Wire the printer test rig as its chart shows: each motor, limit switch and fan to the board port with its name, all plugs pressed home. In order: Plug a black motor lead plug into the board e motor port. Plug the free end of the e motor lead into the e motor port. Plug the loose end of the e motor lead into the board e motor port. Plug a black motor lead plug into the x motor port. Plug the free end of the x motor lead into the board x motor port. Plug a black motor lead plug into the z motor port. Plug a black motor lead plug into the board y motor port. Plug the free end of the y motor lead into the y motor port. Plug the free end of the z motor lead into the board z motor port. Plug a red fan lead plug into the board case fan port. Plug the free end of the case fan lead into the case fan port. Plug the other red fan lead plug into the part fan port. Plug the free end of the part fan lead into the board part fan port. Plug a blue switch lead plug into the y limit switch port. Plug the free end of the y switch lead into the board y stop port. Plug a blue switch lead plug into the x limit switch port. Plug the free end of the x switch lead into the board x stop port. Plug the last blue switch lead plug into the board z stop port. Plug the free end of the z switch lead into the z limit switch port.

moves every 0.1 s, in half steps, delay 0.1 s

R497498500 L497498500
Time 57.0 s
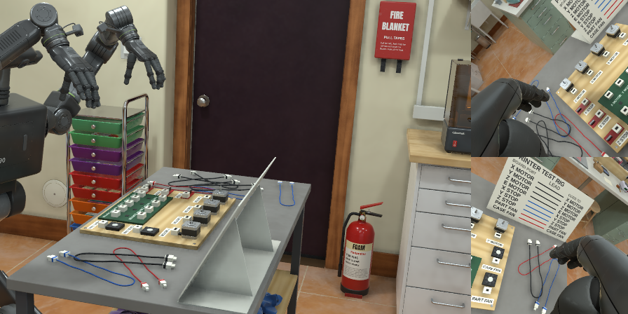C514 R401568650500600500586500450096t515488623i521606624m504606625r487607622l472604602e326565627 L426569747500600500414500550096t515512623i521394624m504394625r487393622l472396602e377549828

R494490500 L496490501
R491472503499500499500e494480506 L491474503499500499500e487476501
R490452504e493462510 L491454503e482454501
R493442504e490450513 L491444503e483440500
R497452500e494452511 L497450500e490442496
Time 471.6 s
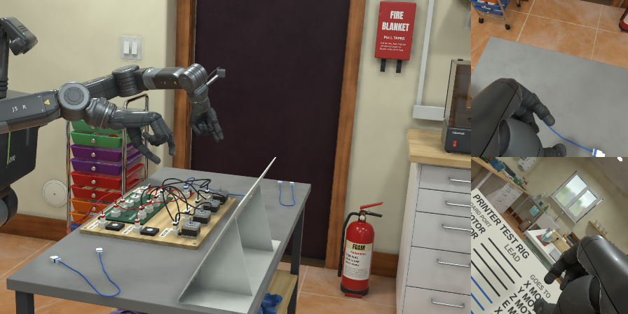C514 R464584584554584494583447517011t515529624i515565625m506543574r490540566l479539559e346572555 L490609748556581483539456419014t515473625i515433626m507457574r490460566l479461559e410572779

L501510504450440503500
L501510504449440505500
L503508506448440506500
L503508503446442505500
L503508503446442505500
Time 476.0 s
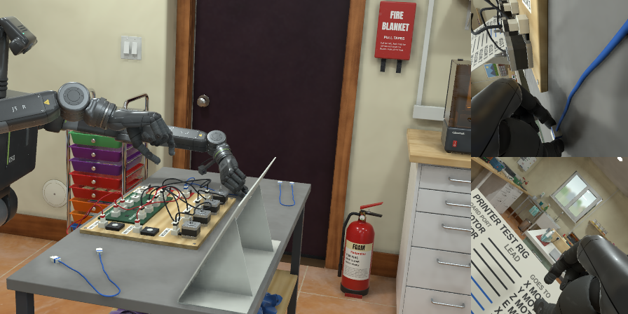C514 R464584584554584494583447517011t515529624i515565625m506543574r490540566l479539559e346572555 L514654737576561476530500595004t515467625i515438627m507457574r490460566l479461559e412614778

L499482504t501495498i502510497
L499456504t501490497i502513496m500500497r500500497l500500498
L499424501t501490497i501509497l501500497
L496406501t501493498i501506498m500500497r500500497
L496402501m500500497r500500497l501500498
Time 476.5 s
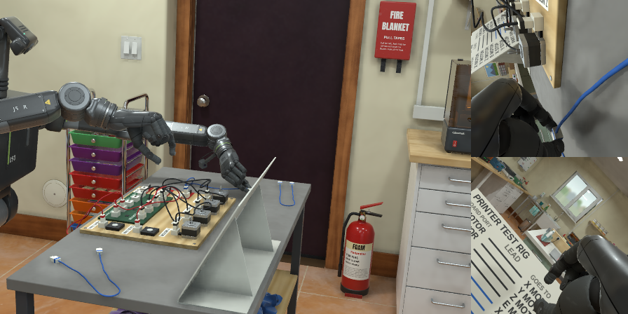C514 R465584585554584494583447517011t515529624i515565625m506543574r490540566l479539559e346572555 L515646738576561477529500596003t515467625i516442626m507456572r490460564l479461558e412611781

L497402503m500500497l500499498
L497400500r500499498
L497402500
L499400501
L499412501
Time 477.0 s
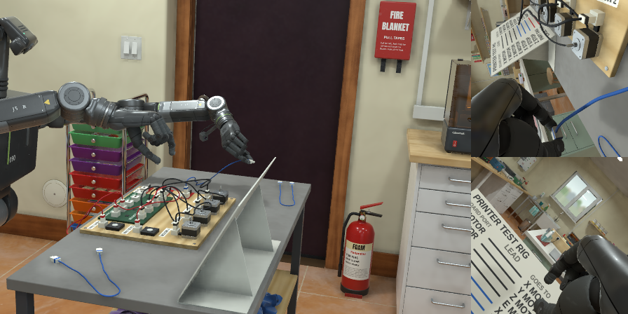C514 R464584584554584494583447517011t515529624i515565625m506543574r490540566l479539559e346572555 L514622738576561477529500596003t515467625i516441626m507456568r490459560l479460555e412599782

L499428499
L499454499
hold
hold
hold
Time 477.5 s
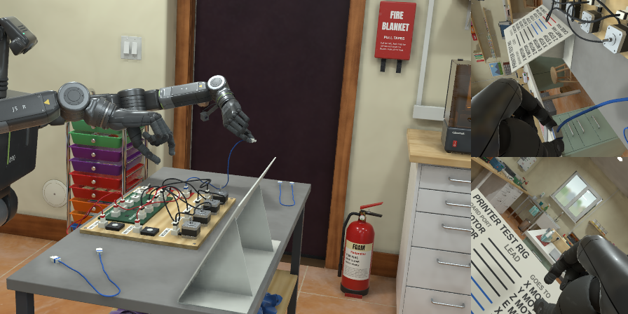C514 R464584584554584494583447517011t515529624i515565625m506543574r490540566l479539559e346572555 L515607738576561477529500596003t515467625i516441626m507456568r490459560l479460555e414591780

hold
B500499500
B497493500
B492482501
B486469501
